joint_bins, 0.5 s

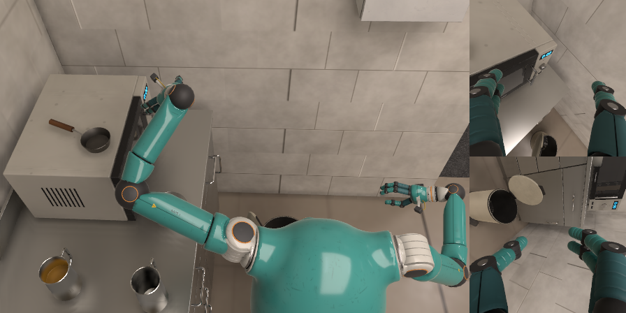R joints 16 41 15 86 103 -92 -79, 419 -313 865, 19 88 -43, 9 42 90, 59, tips 0 -39 146, 12 38 147, -12 38 147. L joints 103 101 -53 103 -110 92 -15, 493 503 1314, 68 43 -60, 68 -67 28, 126, tips 0 75 146, 12 -73 147, -12 -74 147. Torso joints 472. Camera -552 185 2309, 62 5 -78, 5 -100 -3

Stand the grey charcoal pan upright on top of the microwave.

128 128 128 128 128 128 128 121 128 128 128 128 128 128 128 128 128 128 125 128 127 127 129 128 255 128 128 128 128 128 128 128 128 128 128
